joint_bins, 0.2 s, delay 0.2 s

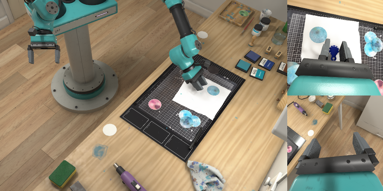R joints 0 18 121 65 -41 121, 564 -362 272, 71 -42 -57, -51 -86 0, 93. L joints 2 68 53 97 -24 75, 913 250 67, 74 24 -62, 30 -95 -1, 30. Camera 1461 -536 1175, -47 37 -80, 56 82 5

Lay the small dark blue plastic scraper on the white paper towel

128 128 128 128 128 128 252 130 135 116 138 129 116 70
